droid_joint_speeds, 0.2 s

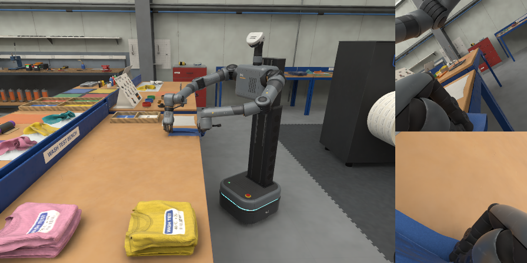R joints 65 35 -64 62 78 -62 -10, 696 -135 27, -19 -20 -96, 67 69 -27, 0, tips 14 44 123, 24 49 125, 6 50 124, -13 47 121. L joints 55 36 -61 72 135 -70 -83, 504 -17 26, -29 -43 -86, 26 83 -50, 0, tips 13 -44 122, 23 -47 124, 6 -52 127, -13 -48 121. Torso joints 649. Base. Camera 1422 1278 606, -52 -78 -35, -83 55 1

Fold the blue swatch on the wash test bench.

[0.01, -0.03, 0.00, -0.04, 0.00, 0.00, -0.01, 1.00, -0.015, -0.089, 0.051, 0.007, 0.064, 0.031, 0.000, 0.039, 0.016, -0.005, 0.017, 0.003, 0.00, 0.00, 0.01, -0.03, 0.00, -0.03, -0.01, 1.00, -0.011, 0.078, 0.046, 0.006, -0.063, 0.028, 0.000, -0.050, 0.024, -0.005, -0.024, 0.001, 0.000, 0.000, 0.000, 0.00]
